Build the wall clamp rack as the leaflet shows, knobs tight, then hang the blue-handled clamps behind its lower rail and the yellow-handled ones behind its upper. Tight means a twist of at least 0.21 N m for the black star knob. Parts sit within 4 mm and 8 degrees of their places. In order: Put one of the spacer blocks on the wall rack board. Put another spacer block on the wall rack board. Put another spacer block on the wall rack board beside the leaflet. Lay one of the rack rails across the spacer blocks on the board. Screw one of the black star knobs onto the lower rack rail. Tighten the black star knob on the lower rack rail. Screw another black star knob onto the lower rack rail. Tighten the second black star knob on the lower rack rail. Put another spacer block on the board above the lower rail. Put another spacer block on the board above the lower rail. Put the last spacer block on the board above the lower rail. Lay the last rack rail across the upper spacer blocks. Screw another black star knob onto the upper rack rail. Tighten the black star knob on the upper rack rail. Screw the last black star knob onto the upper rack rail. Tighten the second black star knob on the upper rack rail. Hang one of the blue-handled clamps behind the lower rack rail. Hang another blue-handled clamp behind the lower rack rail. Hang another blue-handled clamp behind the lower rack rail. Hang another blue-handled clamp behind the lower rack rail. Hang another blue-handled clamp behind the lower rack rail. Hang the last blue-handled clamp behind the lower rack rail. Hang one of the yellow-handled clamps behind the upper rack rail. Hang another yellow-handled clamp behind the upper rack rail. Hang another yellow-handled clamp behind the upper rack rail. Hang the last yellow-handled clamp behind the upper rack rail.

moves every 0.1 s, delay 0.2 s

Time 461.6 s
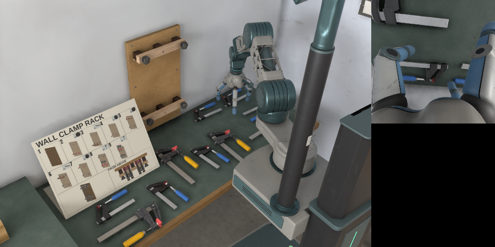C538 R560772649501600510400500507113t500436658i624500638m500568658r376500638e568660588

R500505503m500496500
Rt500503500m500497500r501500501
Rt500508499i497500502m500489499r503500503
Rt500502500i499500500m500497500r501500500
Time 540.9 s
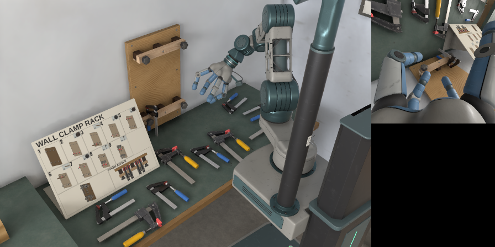C538 R523728596441578478419442510073t500453658i625500637m500545657r477500658e579632564

R531512527511496486500
R530514527511496486500
R529516527511496486500
R527518526511496485500
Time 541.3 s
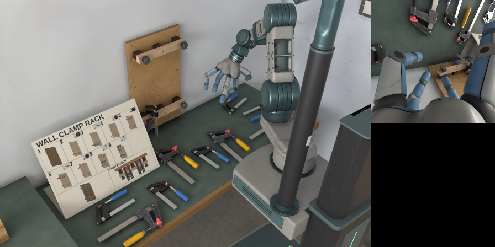C538 R537733607458590488409458498073t500453658i625500637m500545657r477500658e579631563

R525520526511496485500
R522522525511496486500
R520523525511497488500
R517526526509497489500
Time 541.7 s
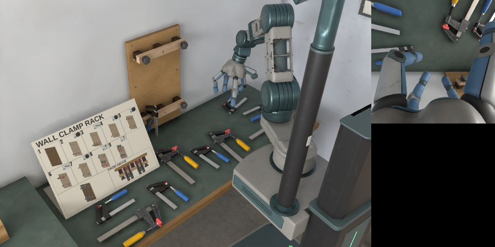C538 R548742618477597500403478487073t500453658i625500637m500545657r477500658e577632565

R515530527508497490500
R511534526507498491500
R508533524507498492500
R505528520506498494500
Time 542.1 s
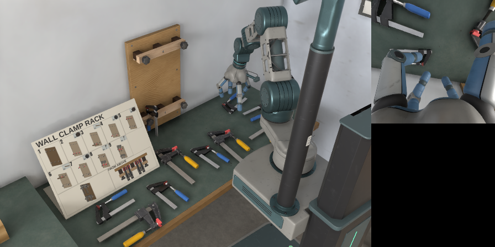C538 R556754630491599510402493482073t500453658i625500637m500545657r477500658e573639573

R503521515504499496500
R501511508
hold
R499500500501500499500
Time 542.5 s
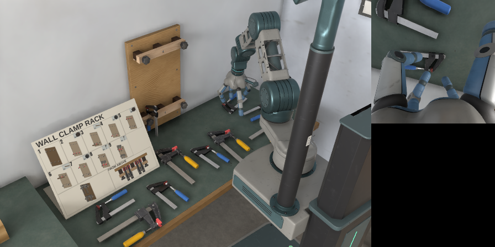C538 R557763636497599515402500480073t500453658i625500637m500545657r477500658e570645579

R500500500
hold
hold
R500501500t500505500i499500501m500496500r425500498
